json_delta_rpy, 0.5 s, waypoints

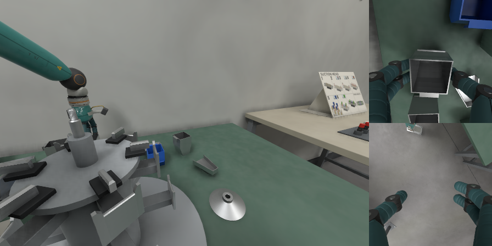R 298 -409 388, -1 0 -100, 97 26 -1, 76, tips 0 -47 145, 12 46 147, -12 46 146. L 402 604 67, 0 2 -100, -61 -79 -1, 51, tips 0 34 145, 12 -34 147, -12 -34 147. Base. Head 30 21. Camera 188 47 323, 81 47 -36, 50 -87 0

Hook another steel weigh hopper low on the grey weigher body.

{"right": {"position": {"x": 0.0, "y": 0.0, "z": 0.1}, "thumb": {"thumb_x": 0.0, "thumb_y": -0.3, "thumb_z": 0.0}, "index": {"index_x": 0.0, "index_y": -0.4, "index_z": -0.1}, "middle": {"middle_x": 0.0, "middle_y": 0.3, "middle_z": 0.0}}, "left": {"position": {"x": 0.9, "y": -2.8, "z": 36.4}, "grip": 0.28, "thumb": {"thumb_x": 0.0, "thumb_y": -18.2, "thumb_z": -4.1}, "index": {"index_x": 0.0, "index_y": 15.2, "index_z": -3.1}, "middle": {"middle_x": 0.0, "middle_y": 15.2, "middle_z": -3.1}}, "base": {"forward": 0.0, "left": -0.2, "turn_left": 0.0}}
